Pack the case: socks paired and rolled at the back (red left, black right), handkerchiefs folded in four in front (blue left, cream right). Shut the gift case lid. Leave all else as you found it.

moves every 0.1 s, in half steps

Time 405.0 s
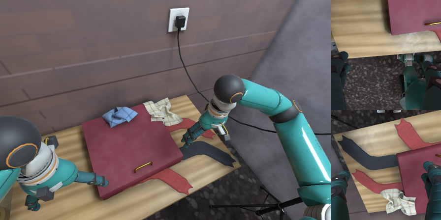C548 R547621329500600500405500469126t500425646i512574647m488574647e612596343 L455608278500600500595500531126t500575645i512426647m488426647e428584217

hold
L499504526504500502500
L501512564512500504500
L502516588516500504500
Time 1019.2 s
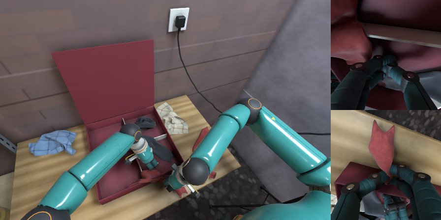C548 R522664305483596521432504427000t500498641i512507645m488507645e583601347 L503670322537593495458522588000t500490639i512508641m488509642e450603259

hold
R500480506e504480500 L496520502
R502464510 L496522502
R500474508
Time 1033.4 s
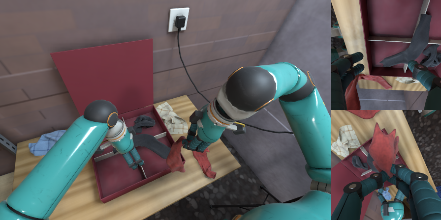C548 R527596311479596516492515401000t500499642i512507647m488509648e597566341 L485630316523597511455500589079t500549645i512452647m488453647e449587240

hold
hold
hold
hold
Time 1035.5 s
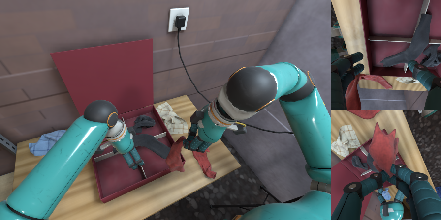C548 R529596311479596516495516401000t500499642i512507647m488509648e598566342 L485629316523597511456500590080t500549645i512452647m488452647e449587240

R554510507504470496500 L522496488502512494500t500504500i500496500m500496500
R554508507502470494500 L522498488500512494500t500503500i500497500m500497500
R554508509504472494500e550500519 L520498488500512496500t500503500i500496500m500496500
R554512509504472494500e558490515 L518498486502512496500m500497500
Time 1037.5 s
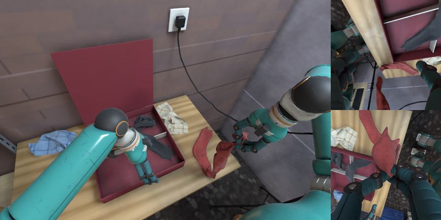C548 R568603316482598512563521425000t500499642i512507647m488509648e634571353 L500627307537593505485500599110t500564646i512437647m488437647e448587237

hold
hold
hold
hold
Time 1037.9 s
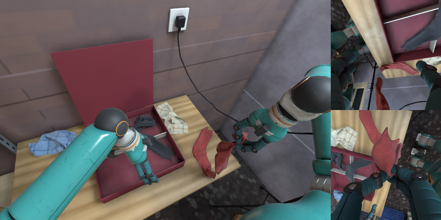C548 R568603316482598512563521425000t500499642i512507647m488509648e634571353 L500627307537593505485500599110t500564646i512437647m488437647e448587237

hold
hold
hold
hold
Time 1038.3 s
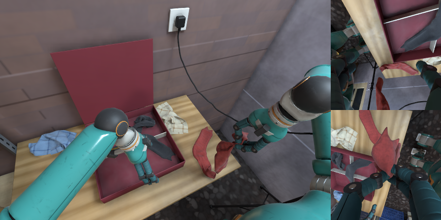C548 R568603316482598512563521425000t500499642i512507647m488509648e634571353 L500627307537593505485500599110t500564646i512437647m488437647e448587237

hold
hold
hold
hold
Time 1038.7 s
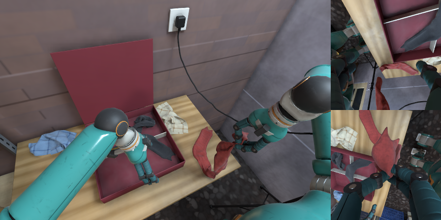C548 R568603316482598512563521425000t500499642i512507647m488509648e634571353 L500627307537593505485500599110t500564646i512437647m488437647e448587237

hold
hold
hold
hold
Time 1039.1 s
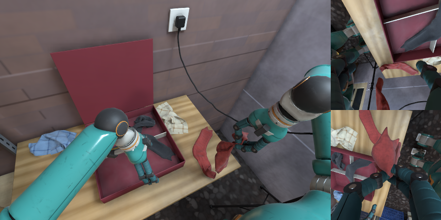C548 R568603316482598512563521425000t500499642i512507647m488509648e634571353 L500627307537593505485500599110t500564646i512437647m488437647e448587237

hold
hold
hold
hold
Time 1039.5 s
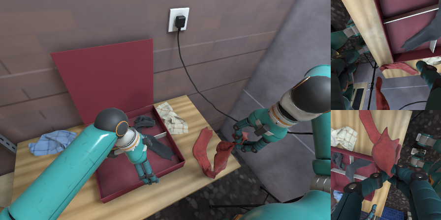C548 R568603316482598512563521425000t500499642i512507647m488509648e634571353 L500627307537593505485500599110t500564646i512437647m488437647e448587237

hold
hold
hold
hold
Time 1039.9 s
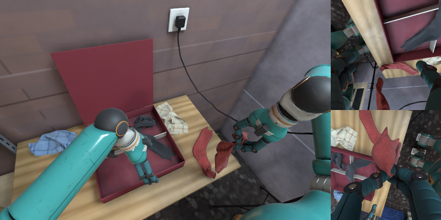C548 R568603316482598512563521425000t500499642i512507647m488509648e634571353 L500627307537593505485500599110t500564646i512437647m488437647e448587237

hold
hold
hold
hold
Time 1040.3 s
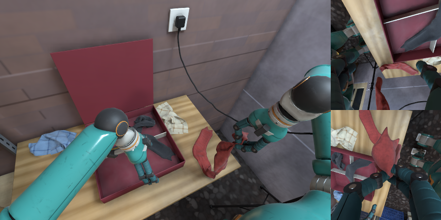C548 R568603316482598512563521425000t500499642i512507647m488509648e634571353 L500627307537593505485500599110t500564646i512437647m488437647e448587237

hold
R496516502
R494532506
R492538508
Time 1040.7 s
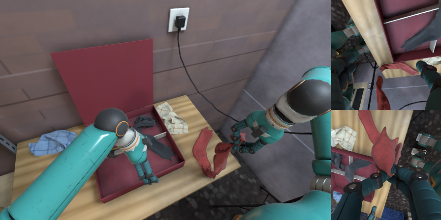C548 R567607317482598512563521425000t500499642i512507647m488509648e634572354 L500627307537593505485500599110t500564646i512437647m488437647e448587237

R494538508
R494538506
R492538508
R492536512
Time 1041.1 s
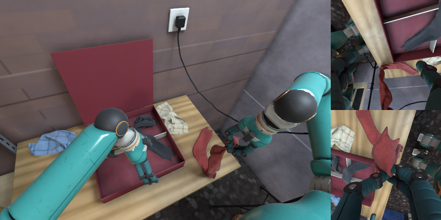C548 R565615318482598512563521425000t500499642i512507647m488509648e633577356 L500627307537593505485500599110t500564646i512437647m488437647e448587237

R494532516
R496532518e510516506
R496532520e510516504
R493532524500498498500
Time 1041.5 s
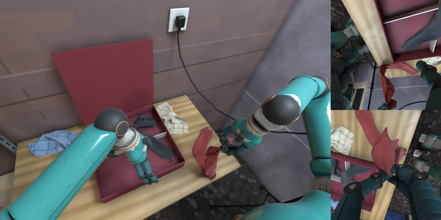C548 R564621322482598512563521425000t500499642i512507647m488509648e635581357 L500627307537593505485500599110t500564646i512437647m488437647e448587237

R493532526498500498500
R495530526498500496500
R495532528498500496500
R493532526498500496500
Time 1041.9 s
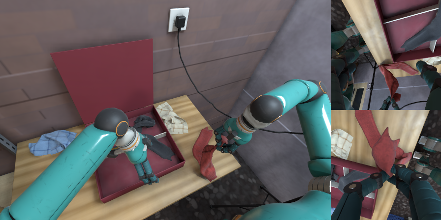C548 R563628327484598510564518425000t500499642i512507647m488509648e635587359 L500627307537593506485500599110t500564646i512437647m488437647e448588237

R495532528498500496500
R497536528
R497538532498500498500
R499538534498500496500
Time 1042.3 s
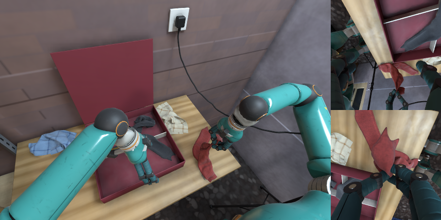C548 R562637334487599508565515425000t500499642i512507647m488509648e637592360 L500627307537593505485500599110t500564646i512437647m488437647e448588237

R499536534498500496500
R499536536498500496500e508516502
R499536534498500496500
R500522522
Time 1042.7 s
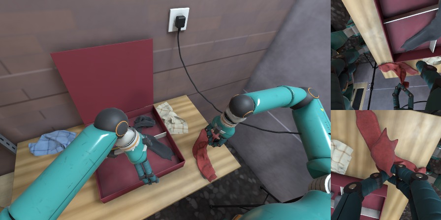C548 R562645342491599506565511425000t500499642i512507647m488509648e638596361 L500627307537593505485500599110t500564646i512437647m488437647e448588237

hold
R500500500 L500500498
hold
hold
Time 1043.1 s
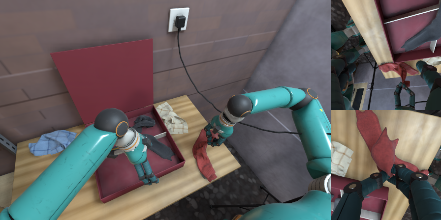C548 R562646343491599506565511425000t500499642i512507647m488509648e639597361 L500627307537593505485500599110t500564646i512437647m488437647e448588237

hold
R500498498
hold
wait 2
R502512512498498498500
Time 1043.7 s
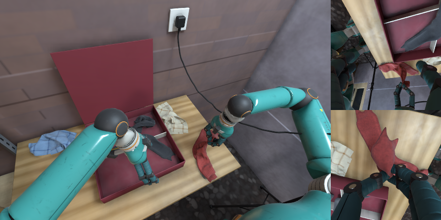C548 R562646342491599506565511425000t500499642i512507647m488509648e638597361 L500627307537593505485500599110t500564646i512437647m488437647e448588237

R503524526
R505532532496498496500
R505530530496496496500
R503532528498496496500
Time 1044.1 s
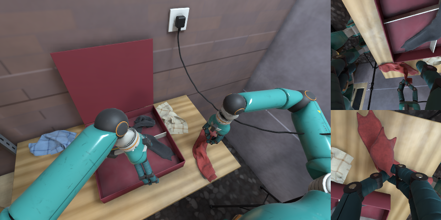C548 R563652348493600503567507426000t500499642i512507647m488509648e640601361 L500627307537593505485500599110t500564646i512437647m488437647e448588237

R503530528500498496500
R505528526498498496500
R505524524498498496500
R505524524498498496500
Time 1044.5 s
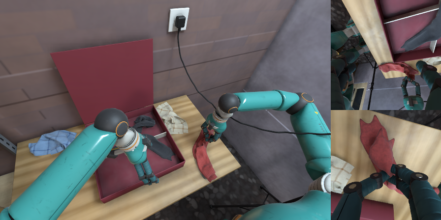C548 R564658354496600502568504427000t500499642i512507647m488509648e641604362 L500627307537593505485500599110t500564646i512437647m488437647e448588237

R503522524498498496500
R506522522498498496500
R508522520
R508526522
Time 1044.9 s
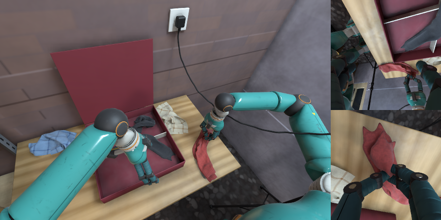C548 R566663359499600500569501428000t500499642i512507647m488509648e641606362 L500627307537593505485500599110t500564646i512437647m488437647e448588237

R506526520500500500500
R504518512
hold
hold
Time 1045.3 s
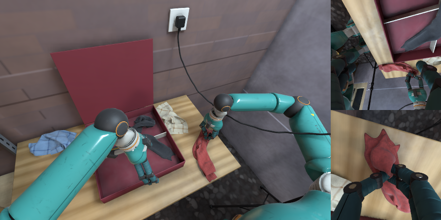C548 R566667362499600500569501428000t500499642i512507647m488509648e642608362 L500627307537593505485500599110t500564646i512437647m488437647e448588237

hold
R500500500t500504498i500491495m500489494
R500502500t500499500i500495497m500493496
R500500500t500485503i500508499m500506498
R500492500498502500500t500490504i500504500m500502499
R504470504498514500500t500482503i500512500m500511499e504478498
